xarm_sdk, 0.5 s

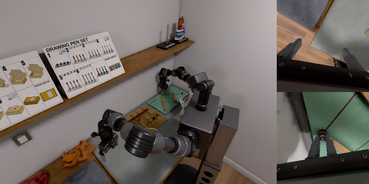R 544 -625 59, 0 0 -100, -98 19 0, 17. L 447 448 360, 0 0 -100, 0 -100 0, 110. Base. Camera 7 826 1201, 42 -69 -59, -87 -49 -4
right.set_servo_cartesian([543.7, -625.3, 59.3, -179.9, 0.0, -101.1])
right.set_gripper_position(128)
left.set_servo_cartesian([446.7, 448.2, 360.4, 180.0, 0.0, 0.0])
left.set_gripper_position(850)
base.move(0.0, 0.0, 0.0)

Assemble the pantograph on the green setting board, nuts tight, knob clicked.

right.set_servo_cartesian([543.9, -625.5, 49.0, -179.8, 0.0, -101.0])
right.set_gripper_position(0)
left.set_servo_cartesian([446.7, 448.4, 360.3, 180.0, 0.0, 0.0])
base.move(-0.1, 0.0, 0.0)
